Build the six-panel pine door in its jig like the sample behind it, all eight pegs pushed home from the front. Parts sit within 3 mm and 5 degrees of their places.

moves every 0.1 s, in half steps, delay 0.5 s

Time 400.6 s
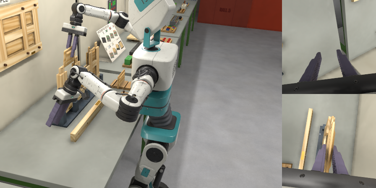C526 R410642646486594468403494523017e478601709 L413681532455588482469466411047e499635496

R500518500
R503514499
hold
hold
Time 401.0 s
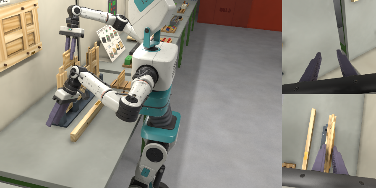C526 R409645646491594467403499523017e476603706 L413681532455588482469466411047e499635496

hold
R500532500
R500566500e497520523
R499576502e496524525
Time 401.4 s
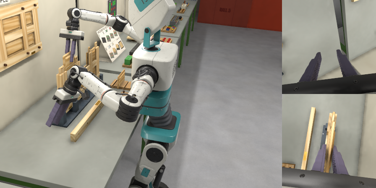C526 R409649646492594467403500523017e475605708 L413681532455588482469466411047e499635496

R499566502e494526520
R500552500e495522513
R500536500e498514508
R500516500
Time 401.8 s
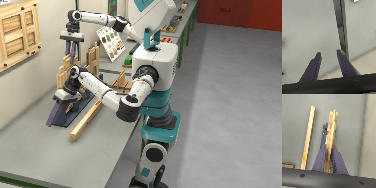C526 R409654646492594467403500523017e475606709 L413681532455588482469466411047e499635496

R500504500
hold
hold
R500502500500500500520
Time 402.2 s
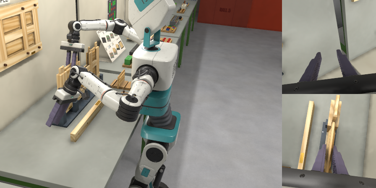C526 R409667646492594467403500523017e474611713 L413681532456588482469466411047e499635496

hold
hold
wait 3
R501480507
R504448518
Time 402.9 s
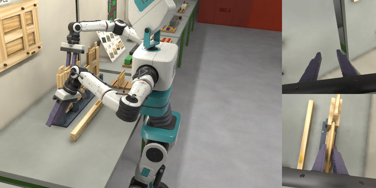C526 R409669646492594467403500523017e474612714 L413681532455588482469466411047e499635496

R507420529
R510406532
R519408542501500498500e522460505
R529416552504500497500e529458513
